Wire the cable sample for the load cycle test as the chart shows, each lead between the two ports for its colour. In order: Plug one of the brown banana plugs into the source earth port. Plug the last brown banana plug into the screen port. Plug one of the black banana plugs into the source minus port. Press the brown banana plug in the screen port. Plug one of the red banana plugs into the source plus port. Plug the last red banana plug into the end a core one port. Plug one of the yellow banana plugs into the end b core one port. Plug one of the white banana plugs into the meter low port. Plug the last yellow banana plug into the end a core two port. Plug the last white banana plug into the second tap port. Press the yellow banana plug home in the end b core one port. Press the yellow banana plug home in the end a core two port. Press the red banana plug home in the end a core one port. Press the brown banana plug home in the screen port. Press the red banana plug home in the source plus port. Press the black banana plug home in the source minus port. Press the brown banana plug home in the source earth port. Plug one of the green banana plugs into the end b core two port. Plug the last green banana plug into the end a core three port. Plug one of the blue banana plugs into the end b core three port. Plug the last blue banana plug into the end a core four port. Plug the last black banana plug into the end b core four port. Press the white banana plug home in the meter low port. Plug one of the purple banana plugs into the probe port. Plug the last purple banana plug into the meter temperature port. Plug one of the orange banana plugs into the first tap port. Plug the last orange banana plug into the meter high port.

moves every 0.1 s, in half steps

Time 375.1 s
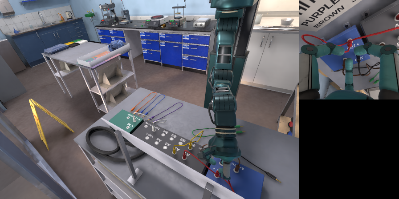C537 R543640321498600493511507599024t500480636i518510636m482510636e569599403

R511456515502480498500
R514470521504470496500
R516486525504464496500
R516496523504462496500
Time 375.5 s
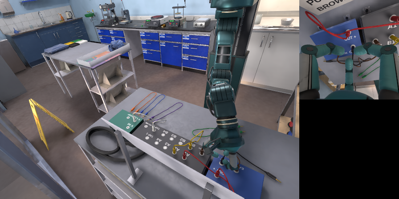C537 R547634326501600495488505599024t500480636i518510636m482510636e567599404

R514502523504464496500
R514502523504464498500
R516512523504464498500
R516522523504466496500
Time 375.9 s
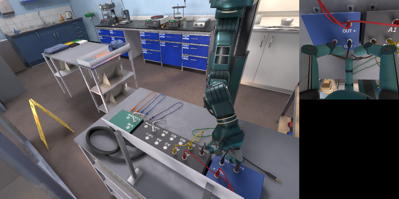C537 R550636331503600498462503592024t500480636i518510636m482510636e566601405

R511534519504472496500
R505544512502478498500
R504556504502488498500
R504560498
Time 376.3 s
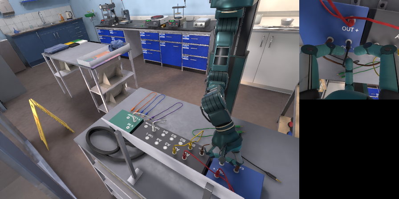C537 R551646333505600501450502587024t500480636i518510636m482510636e566603407

R504550498
R504534498
R502518498
hold
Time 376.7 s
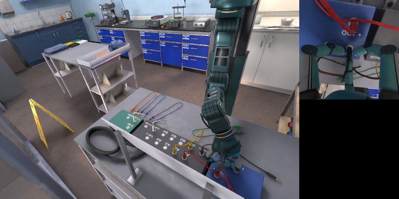C537 R552653333505600501450502587024t500480636i518510636m482510636e566604407

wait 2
Rt500505500i496498500m504498500
hold
Rt500505500i496498500m504498500
R502500500t500504500i496498500m504497500
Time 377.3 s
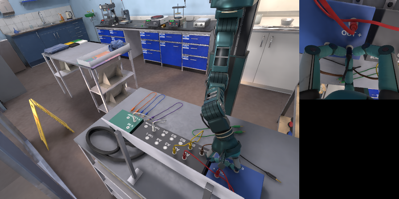C537 R552653333505600501450502587016t500485636i514508636m486508636e566604407

Rt500503500i496498500m504498500
Rt500504500i496498500m504497500
Rt500501500i496497500m501500500
Rt500504497i493496495m507496495
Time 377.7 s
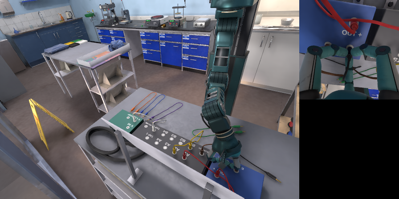C537 R552653333505600501450502587009t500487637i511506637m488507637e567605407

Rt500509493i486492488m514492488
Rt500510492i486492487m515491487
Rt500509494i487493489m513492489
R500498500t500508494
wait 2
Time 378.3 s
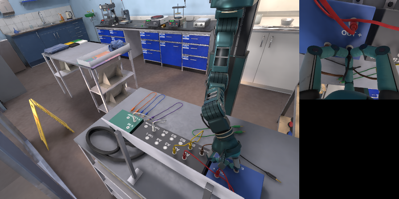C537 R552653333505600501450502587007t500489635i511506636m489506636e567605407

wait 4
R502500500
R502504500
R502506502
R502510502t500509494i486492488m514492489
R502512502t500510493i484491486m516491487
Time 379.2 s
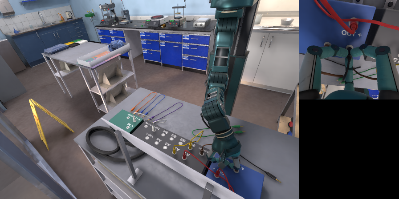C537 R552653333505600500450502587007t500489635i511506636m489506636e567605408

R502516502t500511492i483490484m518490485
R502518502t500512491i482490483m518489484
R502522502
R502524502
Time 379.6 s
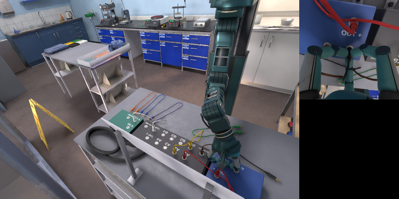C537 R552654333505600500450502587008t500489635i511506636m489506636e567605408

R502524502
R502520502
hold
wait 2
R502514502
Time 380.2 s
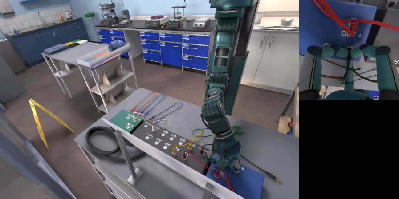C537 R552654333505600500450502587008t500489635i511506635m489506635e567605408

R502508502
R502500500
R502492500
R502490500
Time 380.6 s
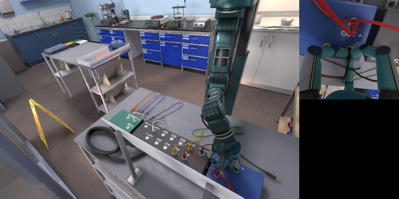C537 R552654333505600501450502587007t500489635i511506636m489506636e567605408

hold
hold
R502496500t500506496i490494492m510494493
R500498500t500500499i499500500m501500500
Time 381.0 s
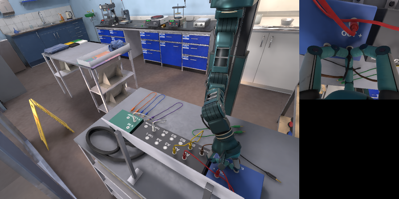C537 R552654333505600501450502587008t500489635i511506636m489506636e567605408

R500500502t500499500i501500500m499500500
Rt500498500i501501500m498501500
Rt500498499i502501499m498501499
Rt500497499i502501499m498501499
Rt500494501i505503500m495503500
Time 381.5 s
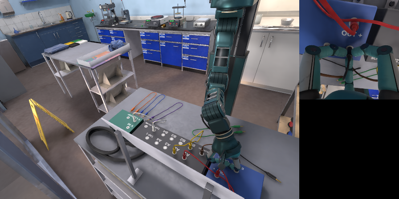C537 R552654333505600501450502587013t500485635i513508636m487508636e567605408

Rt500495501
hold
hold
R500502500
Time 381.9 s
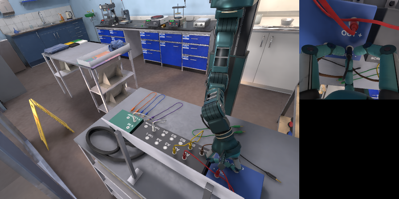C537 R552654333505600501450502587023t500481636i517510637m482510637e567605408

hold
R500502500
hold
hold
hold
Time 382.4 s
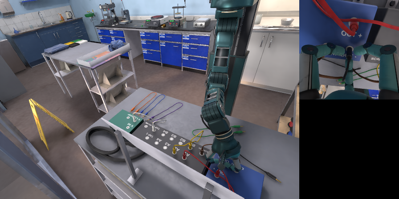C537 R552655333505600501450502587023t500480636i517510637m482510637e567605408

R500486500
R500470502
R500454502
R500444502
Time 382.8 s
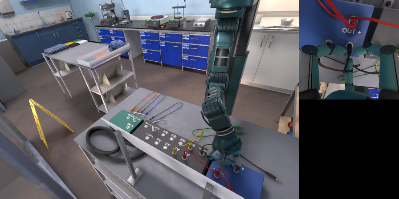C537 R552650333505600501450502587023t500480636i517510637m482510637e567605407

R502438498
R506440494500502500500
R521452484500506502500
R534468473498512504500
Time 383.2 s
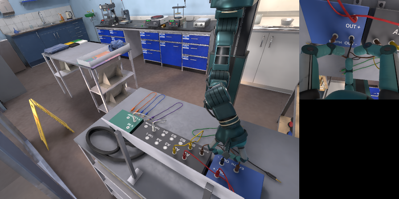C537 R554637332505600500452502588023t500480636i517510637m482510637e567601405

R545490467498516506500
R545512467497518508500
R532536476500514506500
R517552487500510502500
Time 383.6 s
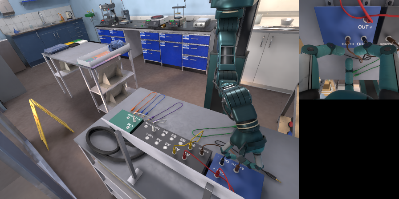C537 R563638325500600499462501593023t500480636i517510637m482510637e574601402

R504560494
R500560500
R498548502
R500534502498500502500
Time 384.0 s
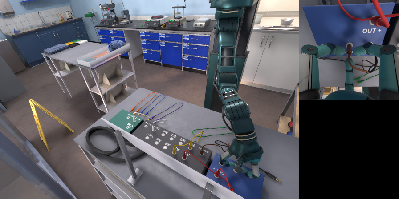C537 R563651325500600499464501593023t500480636i517510637m482510637e575604404

R500516500
hold
hold
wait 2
Rt500505501i496497500m504497500
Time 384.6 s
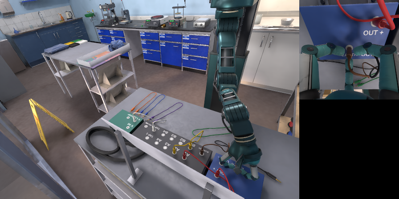C537 R563653325499600498465501593023t500481636i517510637m482510637e575605405

R498500500
Rt500505500i496497500m505497500
Rt500504500i495497500m505497500
Rt500504500m505497500
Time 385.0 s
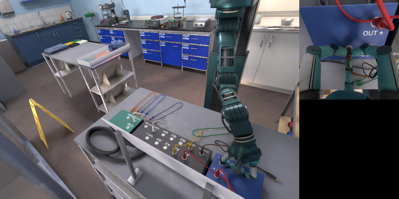C537 R563653325499600498465501593012t500486637i513507637m487507637e575605405

Rt500499500i495497500m501500500
Rt500500499i499499499m502499499
Rt500506495i492495493m509495493
Rt500512492i487492488m515491488
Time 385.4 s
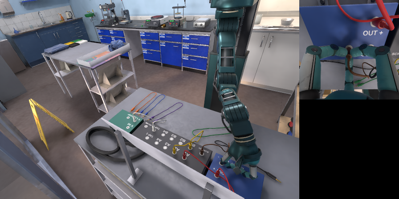C537 R563653325499600498465501593008t500487636i510506636m489506637e575605405

Rm515491488
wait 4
R500496500
hold
Rt500510493i486492488m515491487
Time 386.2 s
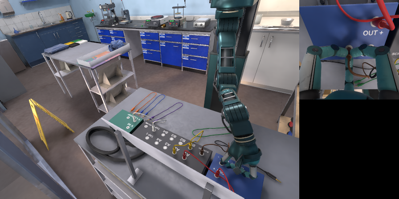C537 R563653325499600498465501593007t500488636i510506636m489506637e575605405

Rt500512492i484491487m517490485
Rt500513490i483490484m519489483
Ri482490483m519488481
R500500500t500510492i486492487m516490486
R500504500t500509493i487492489m514491487
R500508500t500510493i486492488m515491487
R500510502t500509494i487493489m514491488
R500514502t500511492i485491487m516490486
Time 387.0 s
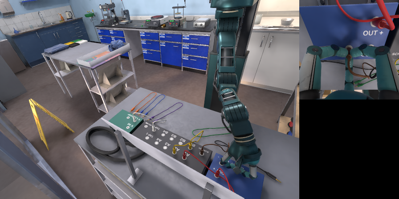C537 R563653325499600498465502593007t500488636i510506636m489506636e575605405

R500518500t500512491i484491485m518489484
R500520500t500514490i482490484m519488482
R500522502
R500526502
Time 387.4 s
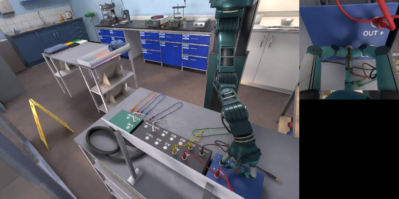C537 R563653325499600497464502593007t500488636i510506636m489506636e575605405

R500526500
R500522500
R500520502
hold
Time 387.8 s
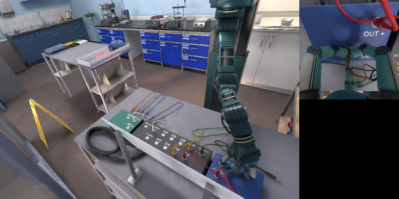C537 R563654325499600497464502593007t500488636i510506636m489506636e575606405

hold
R500514500
R500508500
R500500500
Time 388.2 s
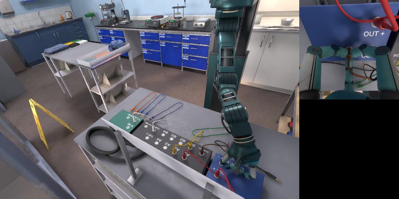C537 R563654325499600498464502593007t500488636i510506636m489506636e575606405

R500492500
Rt500512492i483491486m518489484
R500492500t500509494i487493490m514491488
Rt500510493i486492488m515490486
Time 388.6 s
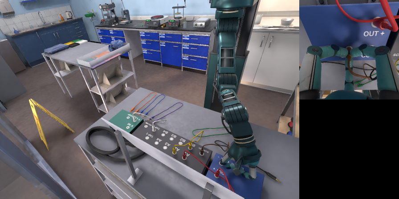C537 R563654325499600499465501593007t500488636i510506636m489506637e575606405

Rt500509493i487493488m514491487
Rm514491487
Rm514491487
Rt500505497i493496495m508495494
R500496500t500500501i499500500m501500500
R500498500t500499500i501500500m499500500
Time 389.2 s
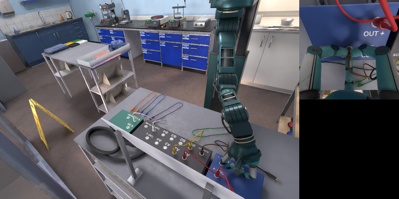C537 R563654324499600498465501593008t500488637i510506637m489507637e575606405

Rt500498499i501501499m499501499
Rt500498499i502501499m499501499
Rt500497499i502501499m498501499
Rt500494500i506503500m494503500
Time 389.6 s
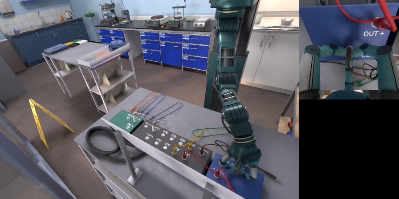C537 R563653324499600498465502593014t500484636i513507636m486508637e575605405

Rt500495500m496503500
hold
hold
hold
R500502502
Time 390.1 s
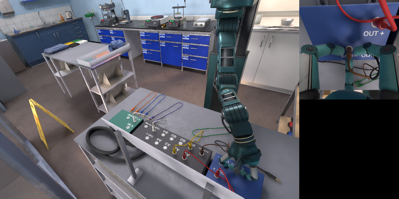C537 R563654324499600498465501593024t500480636i517510637m483510637e575605405

hold
R500502500
hold
hold
hold
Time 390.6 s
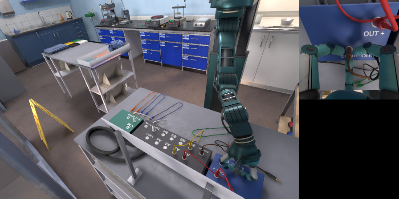C537 R563654325499600498465501593024t500480636i517510637m483510637e575606405

R500494500
R500482500e500484500
R500470500e500468500
R500460502e500458500
